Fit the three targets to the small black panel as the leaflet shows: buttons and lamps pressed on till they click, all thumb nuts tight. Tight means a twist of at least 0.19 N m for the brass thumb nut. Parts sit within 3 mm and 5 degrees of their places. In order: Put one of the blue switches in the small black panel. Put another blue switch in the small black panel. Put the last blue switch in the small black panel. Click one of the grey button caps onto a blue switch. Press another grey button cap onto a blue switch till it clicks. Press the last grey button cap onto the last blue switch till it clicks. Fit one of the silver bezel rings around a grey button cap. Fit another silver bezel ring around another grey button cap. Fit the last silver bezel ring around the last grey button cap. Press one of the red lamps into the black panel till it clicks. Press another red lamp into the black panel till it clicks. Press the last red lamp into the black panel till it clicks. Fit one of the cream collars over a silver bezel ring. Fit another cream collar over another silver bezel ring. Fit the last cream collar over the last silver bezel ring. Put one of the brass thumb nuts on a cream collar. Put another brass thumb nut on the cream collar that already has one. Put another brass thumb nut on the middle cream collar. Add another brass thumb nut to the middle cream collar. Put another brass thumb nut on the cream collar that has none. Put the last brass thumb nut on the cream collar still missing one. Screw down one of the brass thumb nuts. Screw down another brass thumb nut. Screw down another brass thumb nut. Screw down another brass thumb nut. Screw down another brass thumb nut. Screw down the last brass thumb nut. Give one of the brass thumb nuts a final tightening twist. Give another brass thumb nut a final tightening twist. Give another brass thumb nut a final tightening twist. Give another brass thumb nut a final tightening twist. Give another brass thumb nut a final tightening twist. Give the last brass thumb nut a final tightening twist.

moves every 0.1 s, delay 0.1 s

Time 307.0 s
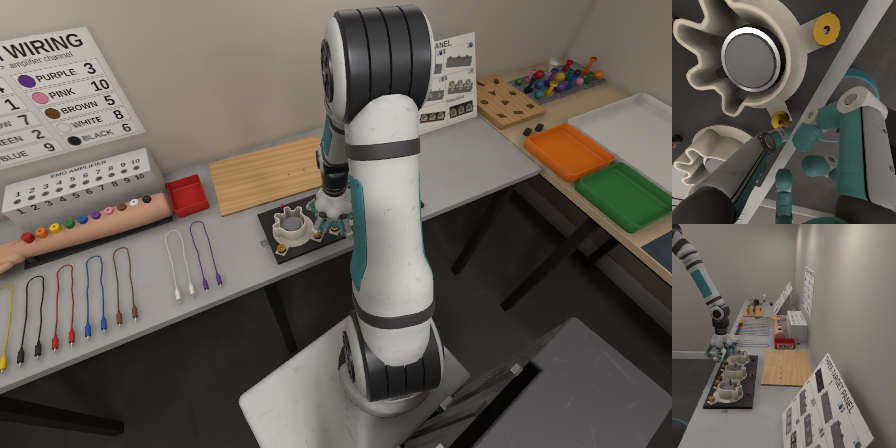C553 R499691393499600500491500400020t500500646i526491608m516522609r484522609l474492608e510545335 E463554

hold
hold
R501504500
R500509501500504500500
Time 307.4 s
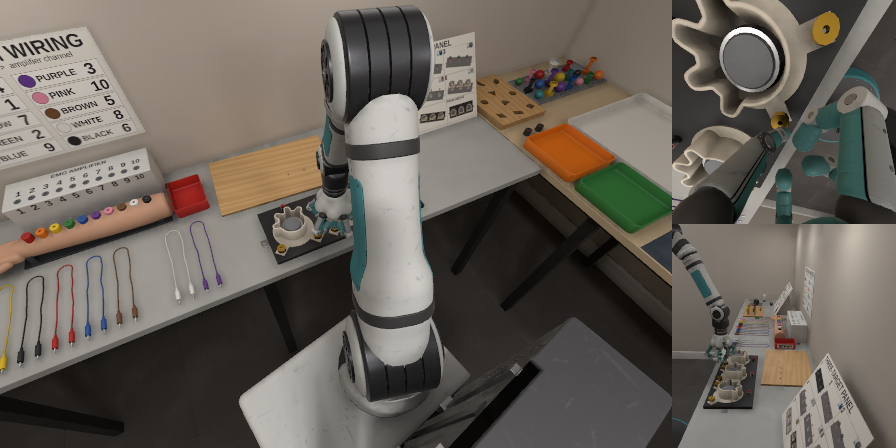C553 R499692393500600500491500400020t500500646i526491608m516522609r484522609l474492608e510545336 E463554

R499507501500522500500
R498503499500541500500
R497503499500550500500
R497503500499552500500t500497502
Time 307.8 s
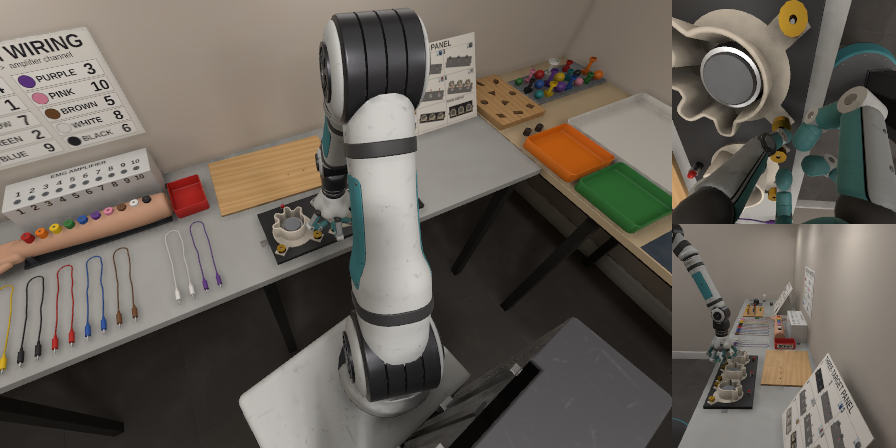C553 R498693394500600501444500417022t500502645i526491608m516522609r484522609l474492608e510546337 E463554

R497503501499552500500
R497503501500552500500t500496503
R497503502500552500500t500495503
R498503502500553500500
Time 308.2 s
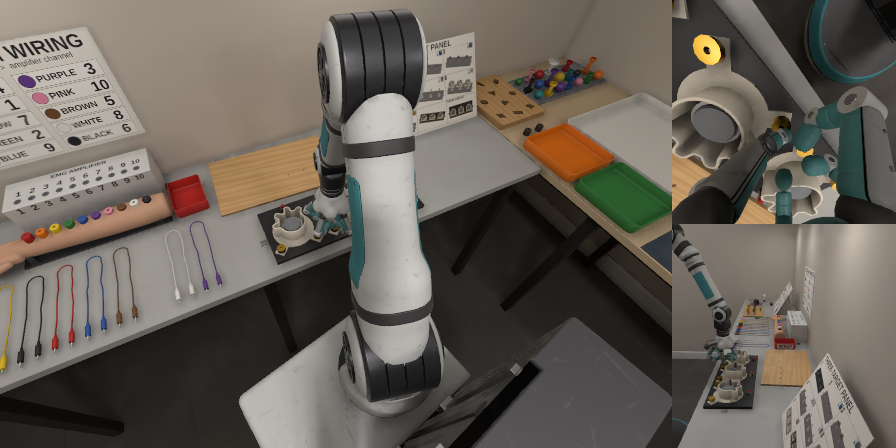C553 R497693395500600500402500479021t500502646i526491608m516522609r484522609l474492608e509547338 E463554

R499504503500554500500t500495503
R500504503500554500500t500495503
R501504503500554500500
R502504503500554501500t500494503
